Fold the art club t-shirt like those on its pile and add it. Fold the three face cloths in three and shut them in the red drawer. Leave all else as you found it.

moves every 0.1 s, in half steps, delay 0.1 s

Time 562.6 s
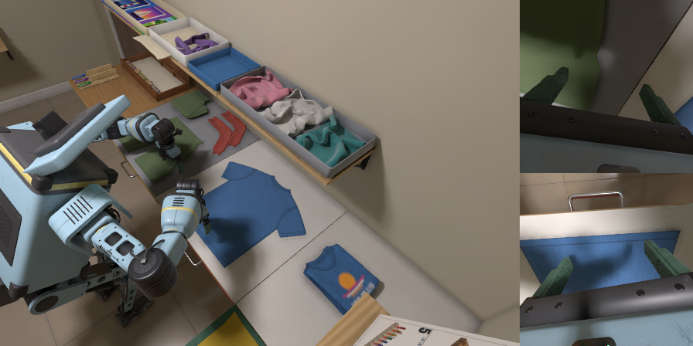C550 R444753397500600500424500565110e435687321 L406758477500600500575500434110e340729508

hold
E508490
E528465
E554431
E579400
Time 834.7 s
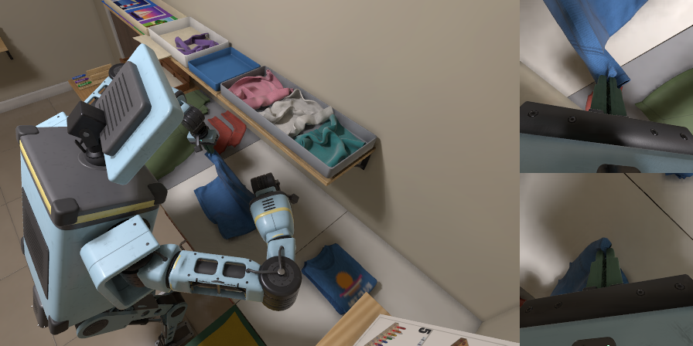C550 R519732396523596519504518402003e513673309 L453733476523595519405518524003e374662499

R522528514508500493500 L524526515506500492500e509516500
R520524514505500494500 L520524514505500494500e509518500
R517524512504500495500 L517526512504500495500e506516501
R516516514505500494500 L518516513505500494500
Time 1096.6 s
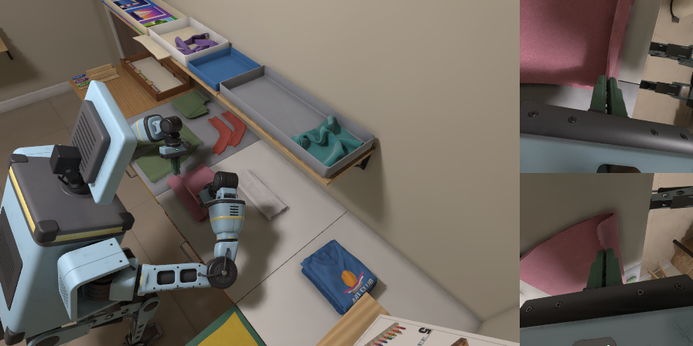C550 R448755420451586512427467440002e472735341 L414755462503586450427467440004e341736499

R518520517490500512500e496492524 L519522515490500512500e523490494
R516522515491500511500e500484519 L517524514491500511500
R515522514492502509500e499490516 L515526514492500509500
R511520509496502507500 L511520509494500508500
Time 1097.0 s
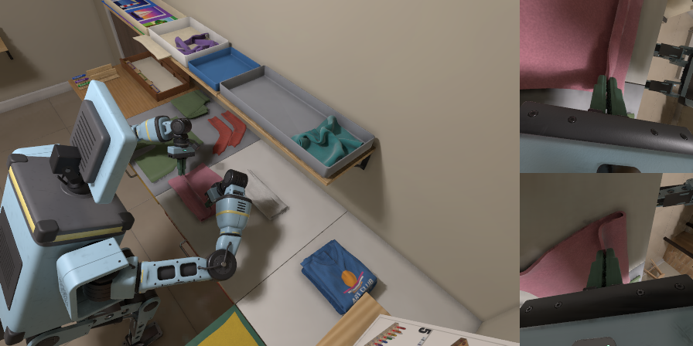C550 R451760423444582505431456442002e471734346 L418760465495583444430457443004e345734497

R508516506497500505500 L506516506497498505500
R506508502 L503508502499500502500
L502504501499500502500
L500500500
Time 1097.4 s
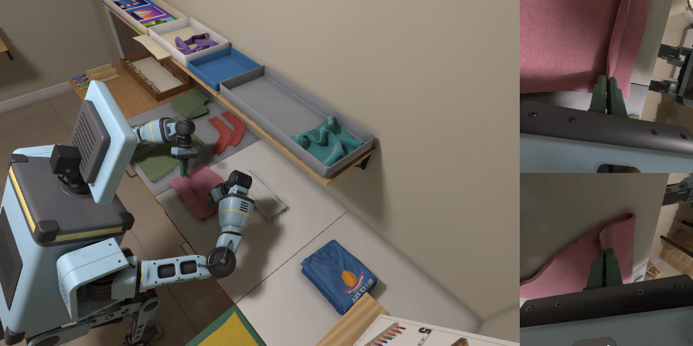C550 R453763425441581504432453444002e470734348 L419763466493581442432454444004e348735496

hold
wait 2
R500500500501500498514 L500500500501500498515
R502500501502500497507 L502500501503500495506
R503500502503500495512 L502498501503502495506
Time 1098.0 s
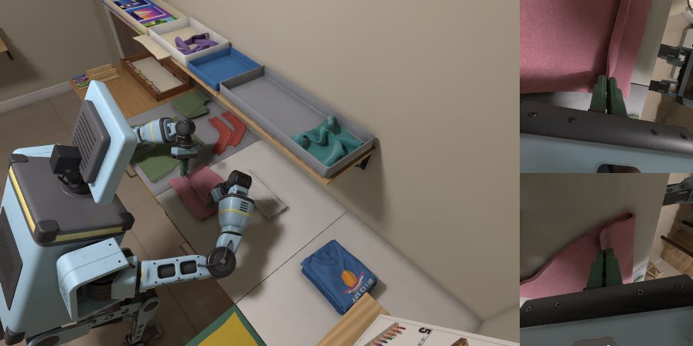C550 R453763425442581504432454443004e470734348 L419763466493581442432454443010e348735496

R505500503505500496500 L501498503503502495500
R507500504506502494508 L502496504504500493512
R508498506507502490500 L504494505508500491500
R510494507509500487505 L506492506510500488506
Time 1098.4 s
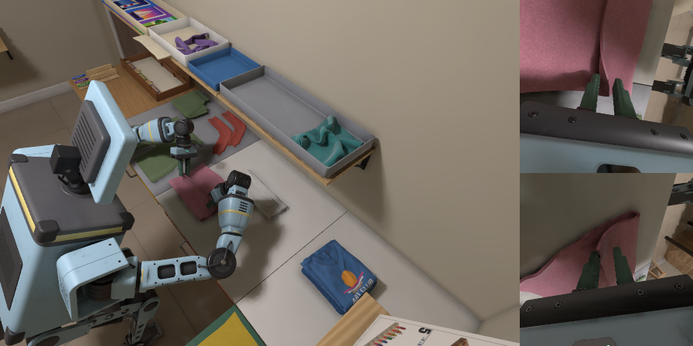C550 R454763425445583507430458442022e471734347 L419763467496583445429459442021e346735497

R513490509509498487500 L509490511512500486500
R514488512510498485506 L515490514513500487505
R515486514510500485500 L516490515512502489500
R517488511509500487500 L515490514512502489500
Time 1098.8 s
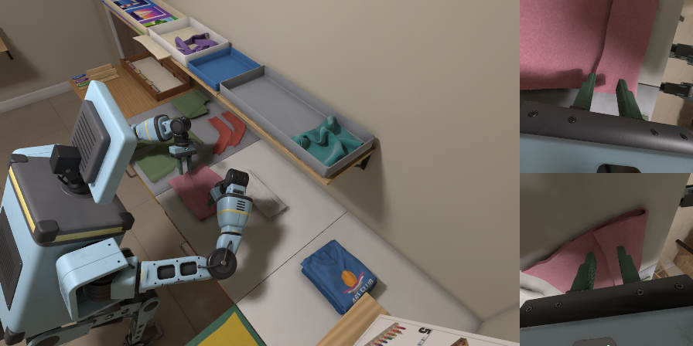C550 R457761427453588513426470439033e471732346 L422761469504588452426471439032e345733498

R512492508506500492500 L511494509507500493500
hold
L500500500
hold
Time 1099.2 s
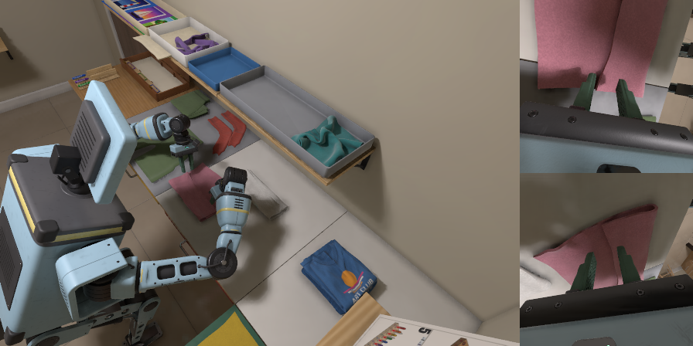C550 R459759429459590517425477438033e472731346 L424759471509590457424478439032e345732498

R502500501501500498500 L502498501501500498500
R511496509504500493500 L511496509505500496500
R521490516505500489500 L521490519510500492500
R525488524506498487500 L526488522513500492500
R529490529505498484500 L527488525513500492500
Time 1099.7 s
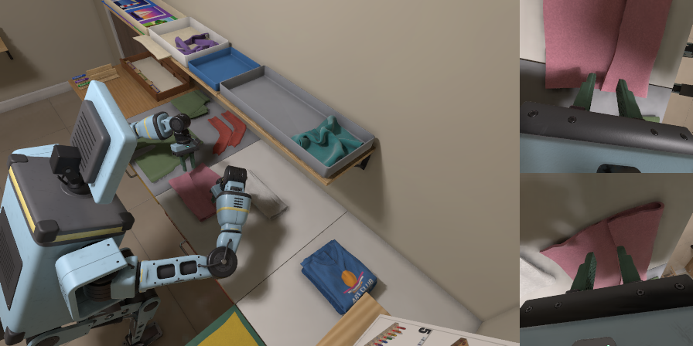C550 R461758431463591519424482438033e472730347 L426758473511591460424482438032e346731498

R530492527505500484500 L527492525513502492500
R528496526506500487500 L527494525513500492500
R525500524505500489500 L525498521512500493500
R523506523501500491500 L522504522508500496500
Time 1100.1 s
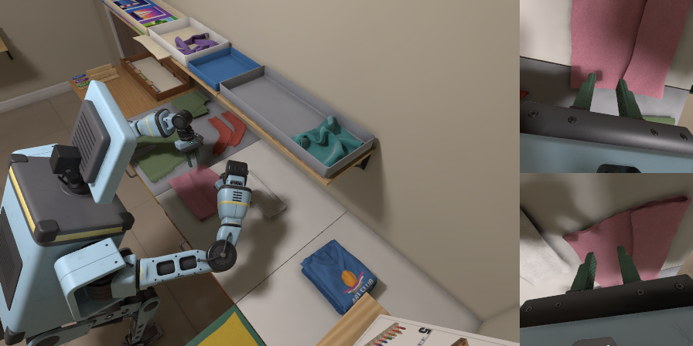C550 R467756437473594522423493437033e471727351 L432756478517594469423493437032e349728497

R522510522502500494500 L518510519506500499500e509490497
R521512519501500496500 L516514520506500499500
R519514515501500496500 L515514517
R515514514501500496500 L513514513504500498500
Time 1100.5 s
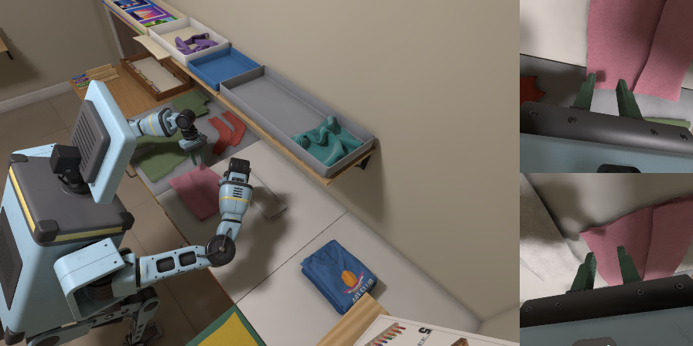C550 R472758441477595523423497436033e470726355 L436758482519595474422498437032e351726497

R510514514501500496500 L511514509
R508510510 L506510506503500499500
R504506505 L503506502
hold
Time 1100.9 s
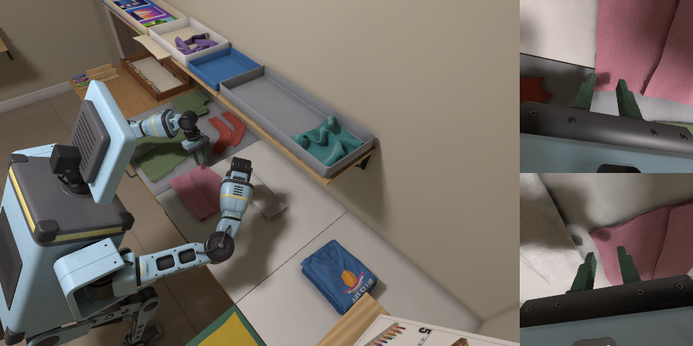C550 R475761444480595523423499436033e469726358 L438761485519595476422500437032e353727496

L500500500
hold
R502502501 L500502500
R502512501 L503514502
R503524502501500498500 L507526504
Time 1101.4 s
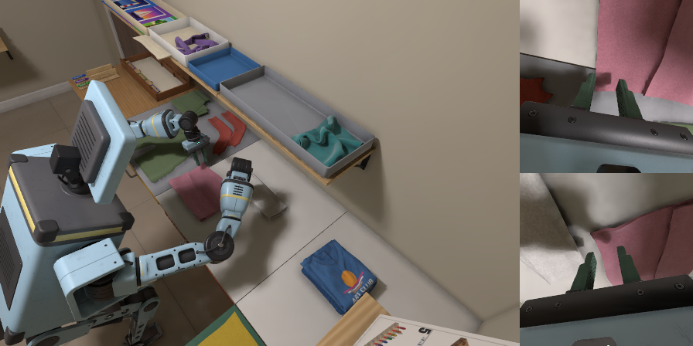C550 R475761444480595524423500436033e469726358 L438761485519595476422500437032e353727496

R503532502 L507532504500498500500
R502530504e499508497 L505528503
R501518503 L502518504
hold
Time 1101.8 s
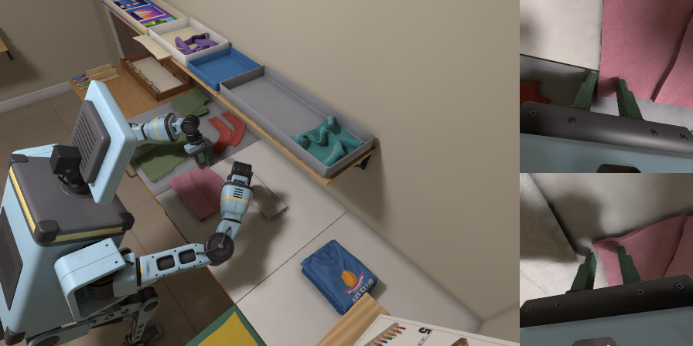C550 R476768445481595524423500436033e469729358 L440768486520595476423500436032e353730495

hold
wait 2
R500502500 L501502498
R499506502 L501506498
R499508502 L501508498
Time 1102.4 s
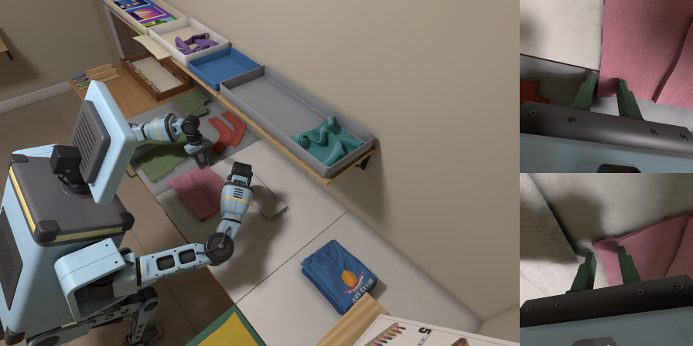C550 R476768445481595524423500436033e469729358 L440768486520595476423500436032e353730495

R499506502 L501508498
R499508502
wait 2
R499508502500500500494 L501508498500500500495
R497506501 L499508497
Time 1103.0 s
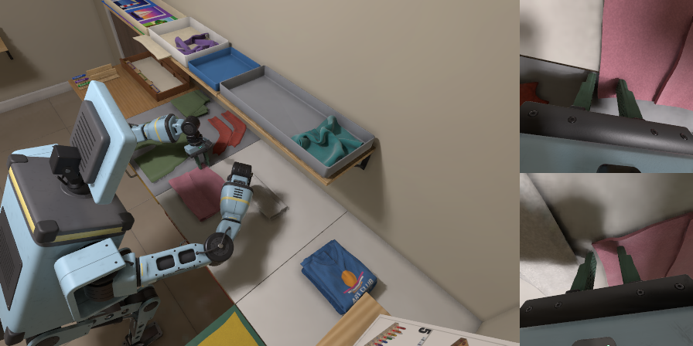C550 R476768445481595524423500436033e469729358 L440768486520595476423500436032e354731494

R496506499500502500491 L498508496501500498493
R497508498 L497508498
R497508498500500500494 L497508498500500500494
R495508497 L497508498
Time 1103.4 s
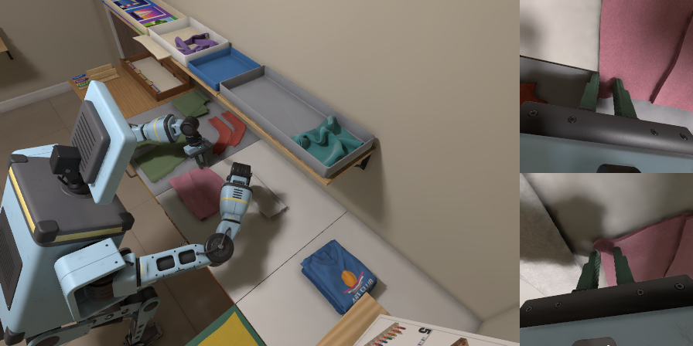C550 R475768445481595524422500437017e469729358 L439768485520595476423501437016e353731495

R495508497500500500495 L497508498502500501495
R496508495 L495508497
R498508496500500500497 L495508497500500500497
R495508497 L495510497
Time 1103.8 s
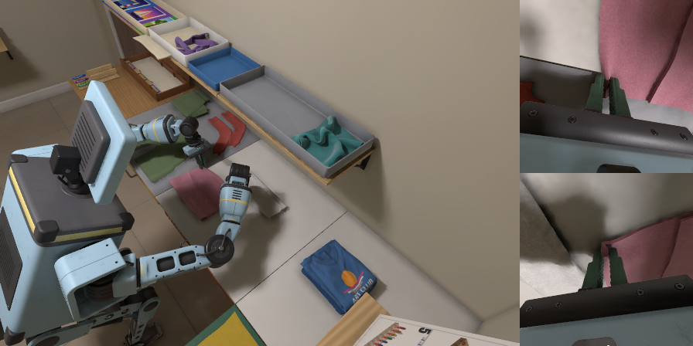C550 R474768444481595525423501437006e469730356 L438768484520595477423501437006e352731495

R495510497499500502495 L497510498499500502495
R496510495 L495508497
R498508496 L495510497
R498510496498500499500 L497510498
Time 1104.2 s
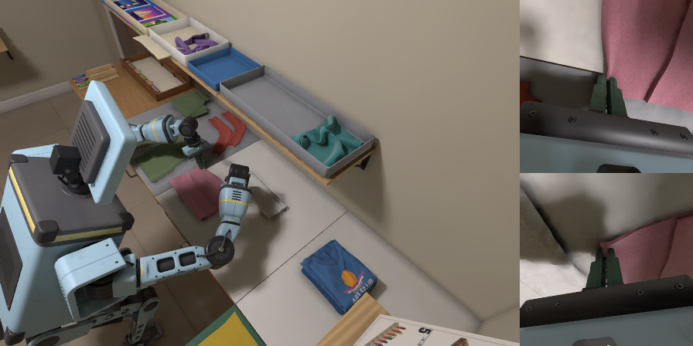C550 R473768444481595525423501437004e469730356 L438768483520595476423501437004e351731495

hold
hold
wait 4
R498504496498500503500 L497502498
R494498494 L496496495499500502500
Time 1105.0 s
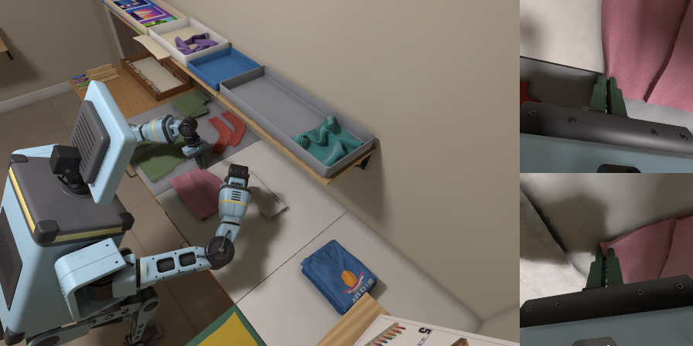C550 R473768443481595525423501437004e469730355 L438768483520595476423501437004e351732495

R491490492498500503500 L492486494496500502500
R489480491498500506500 L488478492494500501500
R487474487497500508500 L486474488494498501500
R485474483498500506500 L485472486493500503500
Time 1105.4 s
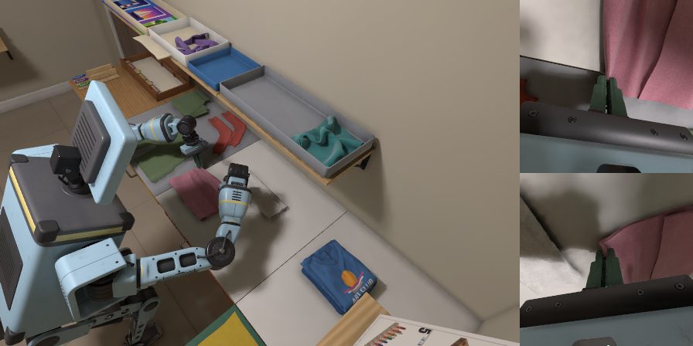C550 R471765442477595524423497437004e470730354 L436765482519595474423498437004e350731496

R482474481502500504500 L484472485496500499500
R482476481504500501500 L484474485501500496500
R480476480507500497500 L482476481504500491500
R480476480511500495500 L480476480503500488500
